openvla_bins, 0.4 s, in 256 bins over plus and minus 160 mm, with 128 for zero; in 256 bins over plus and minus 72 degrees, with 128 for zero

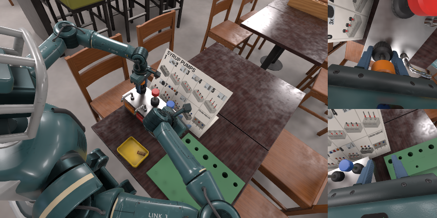R 82 53 709, 52 9 85, 58 69 -43, 44. L -117 -111 923, -7 57 82, -55 66 -50, 44. Base. Camera 850, 7 -57 -82

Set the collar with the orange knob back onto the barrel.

128 128 128 128 128 128 102 129 129 128 127 133 136 78 128 128 128
